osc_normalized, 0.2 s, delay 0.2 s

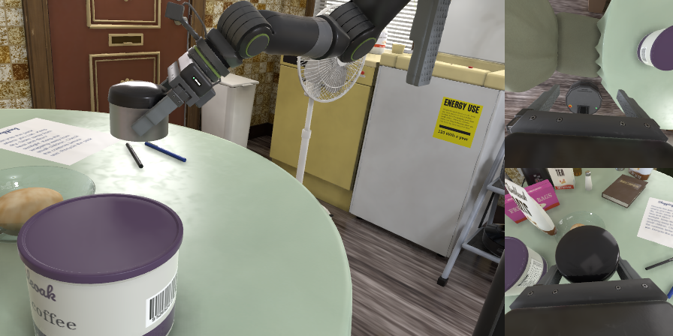R 551 -527 177, 59 -42 -69, -58 -82 0, 88. L 620 -19 344, 0 0 -100, 0 -100 0, 110. Camera 928 44 386, -69 -61 -39, -69 72 10

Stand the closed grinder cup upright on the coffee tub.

[0.163, 0.231, 0.002, 0.007, -0.015, 0.098, -0.36, 0.000, 0.000, 0.000, 0.000, 0.000, 0.000, -1.00]
